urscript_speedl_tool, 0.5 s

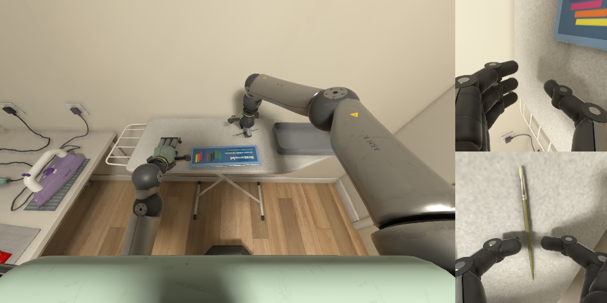R 86 588 598, -7 98 21, -35 -22 91, 21, tips 0 -20 129, 23 103 129, 0 19 131, -23 103 129. L -224 497 406, 0 50 86, 0 86 -50, 32, tips 0 25 145, 23 -24 146, 0 -24 146, -23 -24 147. Base. Head 0 52. Camera 1486, 0 79 61, 100 0 0

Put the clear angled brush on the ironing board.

speedl(in_tool([-0.025, -0.052, -0.087, 0.03, -0.01, -0.38]), a=5) # right
rq_move(211) # right
set_thumb([0.000, 0.000, 0.000]) # right
set_index([0.000, 0.000, 0.000]) # right
set_middle([0.000, 0.000, 0.000]) # right
set_ring([0.000, 0.000, 0.000]) # right
speedl(in_tool([0.000, 0.000, 0.000, 0.00, 0.00, 0.00]), a=5) # left
rq_move(191) # left
set_thumb([0.000, 0.000, 0.000]) # left
set_index([0.000, 0.000, 0.000]) # left
set_middle([0.000, 0.000, 0.000]) # left
set_ring([0.000, 0.000, 0.000]) # left
set_base([0.000, 0.000, 0.000])
set_head([0.00, 0.00])
